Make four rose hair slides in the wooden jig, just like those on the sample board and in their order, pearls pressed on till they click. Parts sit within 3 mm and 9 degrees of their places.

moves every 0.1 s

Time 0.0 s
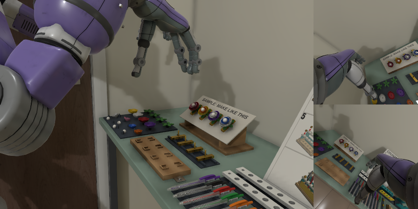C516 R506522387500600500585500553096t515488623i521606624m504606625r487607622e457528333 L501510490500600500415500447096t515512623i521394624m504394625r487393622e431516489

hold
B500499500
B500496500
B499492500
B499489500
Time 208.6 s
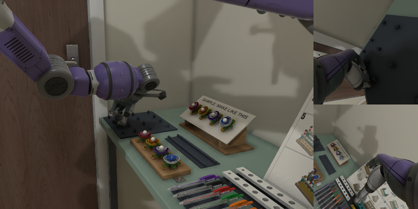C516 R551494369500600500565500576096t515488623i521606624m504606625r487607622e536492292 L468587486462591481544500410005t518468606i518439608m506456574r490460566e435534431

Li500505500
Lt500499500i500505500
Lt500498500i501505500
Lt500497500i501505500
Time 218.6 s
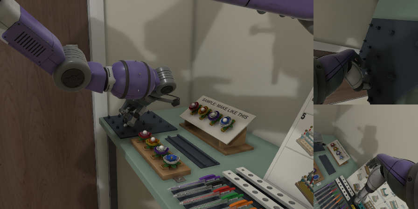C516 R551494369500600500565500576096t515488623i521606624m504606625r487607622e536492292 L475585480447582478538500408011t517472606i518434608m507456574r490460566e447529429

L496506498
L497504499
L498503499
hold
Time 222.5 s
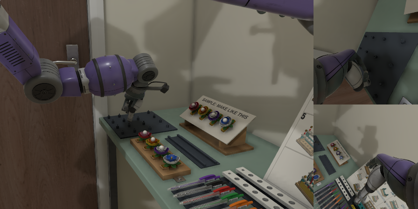C516 R551494369500600500565500576096t515488623i521606624m504606625r487607622e536492292 L479581479467593487504487401002t518466606i518444608m507455564r490458558e426538431

L505499500497514487500
L505499500497514488500
L505500499497513488500
L504500499497513487500
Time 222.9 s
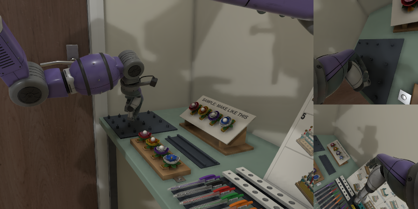C516 R551494369500600500565500576096t515488623i521606624m504606625r487607622e536492292 L482581478482598488481484403002t518466606i518444608m507455564r490458558e417540431

L505500500497514487500
L505500500497514487500
L505501500497514487500
L504501500497514487500
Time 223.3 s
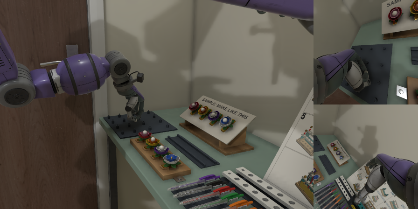C516 R551494369500600500565500576096t515488623i521606624m504606625r487607622e536492292 L485582478498599485458486410002t518466606i518444608m507455564r490458558e408540431

L504501500497514487500
L505501500497514487500
L505501501497514487500
L505502500497514488500
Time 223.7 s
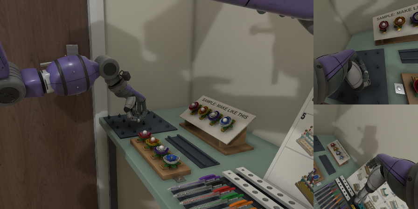C516 R551494369500600500565500576096t515488623i521606624m504606625r487607622e536492292 L487582478511597481440491421002t518466606i518444608m507455564r490458558e401539431

L504503500497512489500
L503504500497510490500
L502507501498507493500
L501509501499505496500
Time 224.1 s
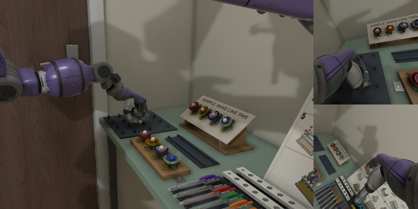C516 R551494369500600500565500576096t515488623i521606624m504606625r487607622e536492292 L489584478522594473426498433002t518466606i518444608m507455564r490458558e399538432

L501509500
L501507500500500499500
L500505500
L500504500
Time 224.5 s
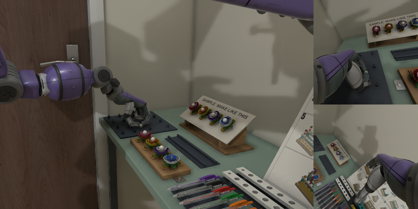C516 R551494369500600500565500576096t515488623i521606624m504606625r487607622e536492292 L490587478523593472424500435002t518466606i518444608m507455564r490458558e400538432

hold
hold
L500502499
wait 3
L500503500
hold
hold
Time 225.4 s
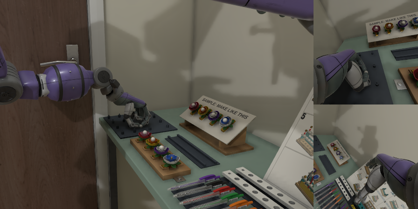C516 R551494369500600500565500576096t515488623i521606624m504606625r487607622e536492292 L490587478524593473424501435001t518466606i518444608m507456564r490458558e400539432

Lt500498499i501503498
Lt500499500i500501500
Lt500501500i500499500
Lt500502500
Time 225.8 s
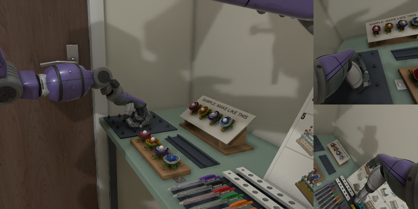C516 R551494369500600500565500576096t515488623i521606624m504606625r487607622e536492292 L490587478524593473424501435002t518466606i519443608m507456564r490458558e400539432

Lt500502500i500498500
Lt500503500i499497500
Lt500506501i499492500m500500502r500500501
Lt500504500m500501506r500501504
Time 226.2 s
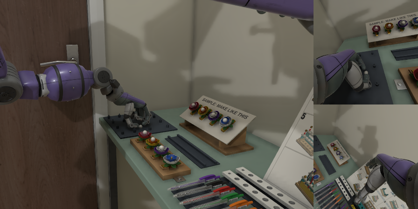C516 R551494369500600500565500576096t515488623i521606624m504606625r487607622e536492292 L490587478524593473424501435010t518472607i518437608m507456565r490458558e400539431

Lt500501500r500501505
Lm499500506r500501505
Lm499497509r500501504
L501501500502501503500m499498509
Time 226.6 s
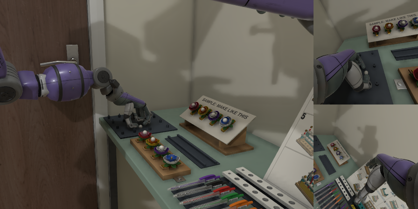C516 R551494369500600500565500576096t515488623i521606624m504606625r487607622e536492292 L490587478524594474424501435011t518472607i518434608m506457573r490460565e399539431

L500499499505501506500m500498508r500500502
L500497498509500509500
L501495498511500511500m500500501
L501496498512500511500m500500498
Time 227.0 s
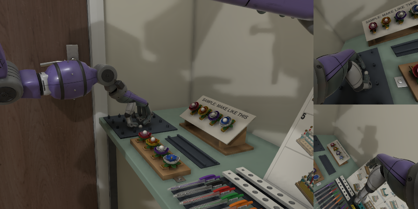C516 R551494369500600500565500576096t515488623i521606624m504606625r487607622e536492292 L489586478510599487424500435012t518472607i518434608m506456578r490460566e400539432

L501499499512500510500
L501501499509501508500m500501498
L501501500506501505500m500500498
L500501500503500503500m500500498
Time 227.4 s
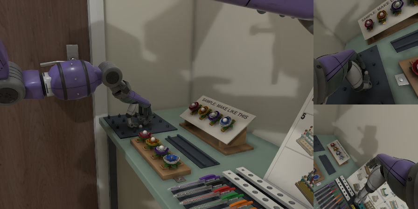C516 R551494369500600500565500576096t515488623i521606624m504606625r487607622e536492292 L489586478501600499424500435011t518472607i518434608m506456576r490460566e402539431

hold
hold
L500501500
L500502500
L501502500
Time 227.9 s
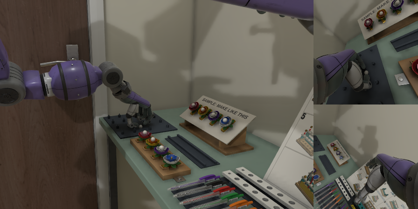C516 R551494369500600500565500576096t515488623i521606624m504606625r487607622e536492292 L489586478500600500424500435012t518472607i518434608m506456575r490460566e402539431

L501502500
L500502500
L500502500
hold
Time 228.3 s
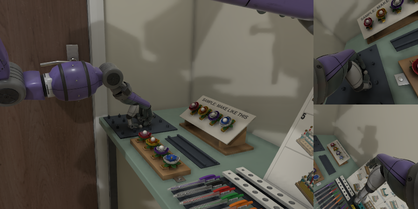C516 R551494369500600500565500576096t515488623i521606624m504606625r487607622e536492292 L489587478500600499424499435012t518472607i518434608m506456575r490460566e403539431

L500501500
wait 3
Lt500495500i501505500
hold
Li500506500
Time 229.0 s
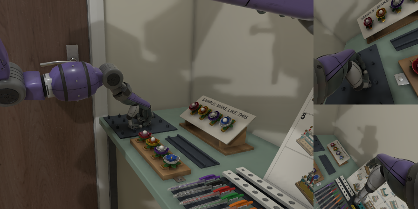C516 R551494369500600500565500576096t515488623i521606624m504606625r487607622e536492292 L489588478500600499424500435006t518468607i518438608m506456575r490460566e403540431

Lt500498500i500505500
Li501506500
Lt500498500i501506500
Lt500501499i500501499
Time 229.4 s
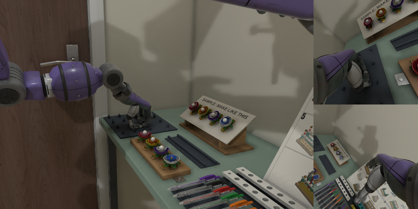C516 R551494369500600500565500576096t515488623i521606624m504606625r487607622e536492292 L489588478500600499424500435002t518467607i519443609m506456575r490460566e403540431

Lt500498498i500502497m500500497r500500498
Lr500500497
Lt501496498i501504498m500500497r500500497
L500498500m500500497r500500497
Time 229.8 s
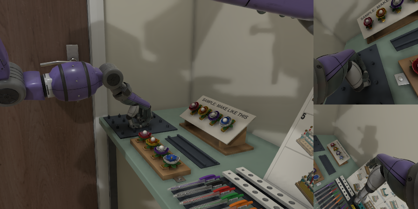C516 R551494369500600500565500576096t515488623i521606624m504606625r487607622e536492292 L489588478500600499424500435001t518466606i519443608m506456572r490460563e403540431

L500495500t500497499m500500497r500500497
L500489499m500500497r500500497
L501482497m500500497r500500497
L504478489500502500500
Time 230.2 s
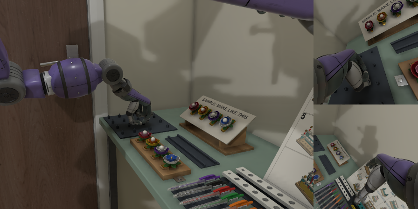C516 R551494369500600500565500576096t515488623i521606624m504606625r487607622e536492292 L489583477500600500424500435001t518466606i519444608m506456568r490460559e402539432

L508478478500503500500m500500497r500499498
L511482467500504500500
L514488459500504500500
L515494455500505500500
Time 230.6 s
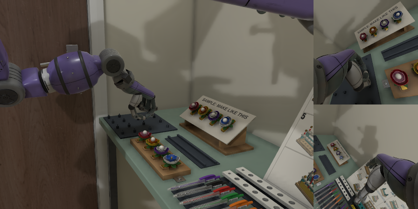C516 R551494369500600500565500576096t515488623i521606624m504606625r487607622e536492292 L494575464500600500421500439001t518466606i519444608m506456565r490459557e403540430

L516497452500505500500
L516499453500505500500
L516500453500505500500
L516500453500506500500
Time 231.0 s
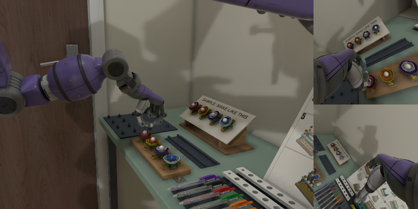C516 R551494369500600500565500576096t515488623i521606624m504606625r487607622e536492292 L499575446500600500417500445001t518466606i519443608m506456565r490459557e407545423

L516500453499506500500
L517500452499506500500
L516500453500505500500
L515501455500505500500
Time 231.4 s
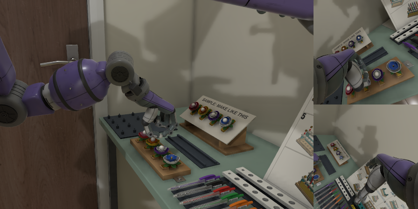C516 R551494369500600500565500576096t515488623i521606624m504606625r487607622e536492292 L507575423500600500412500453001t518466606i519444608m506456565r490459557e413549415

L513501460500504500500
L511502466500504500500e512503488
L509503473499503500500
L506504482499502500500
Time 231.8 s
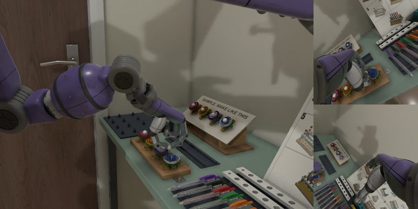C516 R551494369500600500565500576096t515488623i521606624m504606625r487607622e536492292 L512575408500600500409500458001t518466606i519444608m506456565r490459557e418550409

L503505491
L501505497
hold
L500501500
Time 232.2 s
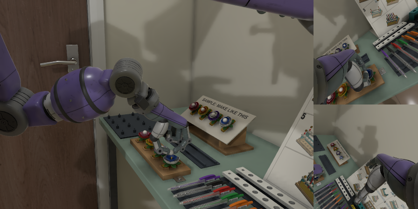C516 R551494369500600500565500576096t515488623i521606624m504606625r487607622e536492292 L513577406500600500409500458001t518466606i519444608m506456565r490459557e419551407

hold
hold
Lt501496498i500504499r500499500
L501501500
L501502500
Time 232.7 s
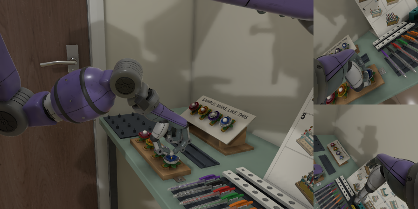C516 R551494369500600500565500576096t515488623i521606624m504606625r487607622e536492292 L513578406500600500409500458001t518466606i519444609m506456565r490458557e419551407

L501503499
L500504499
L500504500
L500503501
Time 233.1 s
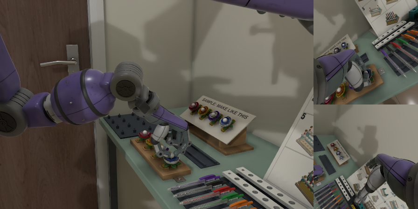C516 R551494369500600500565500576096t515488623i521606624m504606625r487607622e536492292 L513579406500600500409500458001t518466606i518444609m506456565r490458557e419551407

L500503500
hold
L500501500
hold
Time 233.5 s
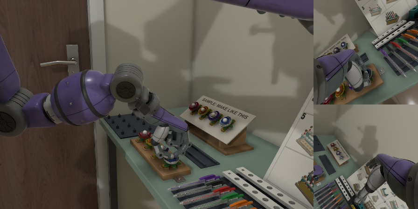C516 R551494369500600500565500576096t515488623i521606624m504606625r487607622e536492292 L513580406500600500409500458001t518466606i518444609m506456565r490458557e418551407

hold
hold
Lt500498499i500502499
Lt499500500i500501500
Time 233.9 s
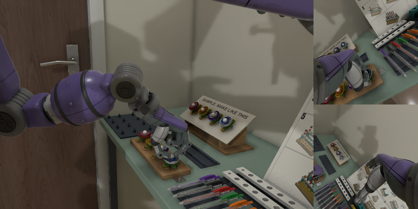C516 R551494369500600500565500576096t515488623i521606624m504606625r487607622e536492292 L513580406500600500409500458001t518466607i518444609m506456565r490458557e418551407

Lt500501500i500499500
Lt500502500i500498500
Lt501503501i500497500
Lt500503500i499496500
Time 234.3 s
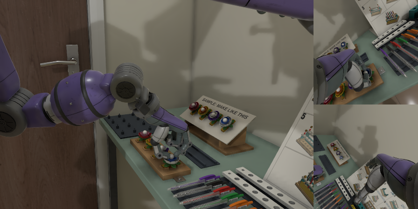C516 R551494369500600500565500576096t515488623i521606624m504606625r487607622e536492292 L513580406500600500409500458005t518469607i518441608m506456565r490458557e418551407

Lt500507501i499490500m500501504r500501503
Li499490499m500500506r500501505
Lt499504500i499492499m500500506r500502506
Lt500499499i500499500m500500505r500501505
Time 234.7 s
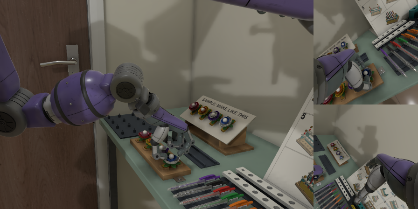C516 R551494369500600500565500576096t515488623i521606624m504606625r487607622e536492292 L513580406500600500409500458016t518475607i517431607m506456571r490460563e418551407

L500498500t500497499i500503500
L500493500m500500502r500500502
L500485500
L500478500m500500501
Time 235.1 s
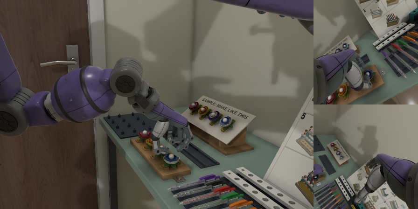C516 R551494369500600500565500576096t515488623i521606624m504606625r487607622e536492292 L513575406500600500409500458012t518472606i517434608m506457574r490460566e419551407

L500478500
L499483499
L499490499
hold
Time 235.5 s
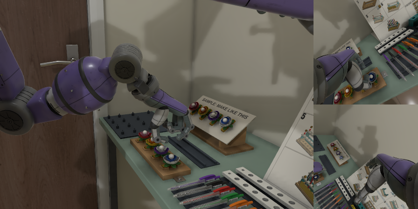C516 R551494369500600500565500576096t515488623i521606624m504606625r487607622e536492292 L513569405500600500409500458011t518472606i517434608m506457574r490460566e422550407

L500499500
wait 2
Lt503498501i500497502m500500501
Lt524486503i498485509m499499514r500501507
Lt542468495i502450506m498470546r498492533
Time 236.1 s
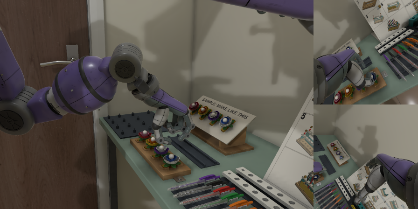C516 R551494369500600500565500576096t515488623i521606624m504606625r487607622e536492292 L513569405500600500409500458010t526468609i517428612m506457579r490460568e422550408

Lt542453482i508433490m498418543r495450553
Lt520446470i507450484m499400511r492407529
Lt495454469i507478486m500429484r494408493
Lt487473481i504491492m501472483r498447476
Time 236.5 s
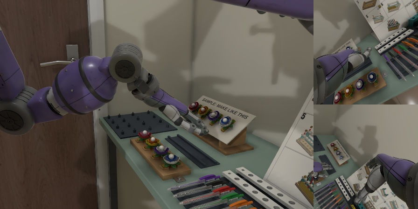C516 R551494369500600500565500576096t515488623i521606624m504606625r487607622e536492292 L513569405500600500409500458029t563402577i525361602m504355610r482364606e422550408

Lt494490492i502499499m500494495r500485489
Lt498506505i494521517m499522513r501505504
Lt495521513i491554529m499569515r502545521
Lt484535513i492579521m501595481r506587503
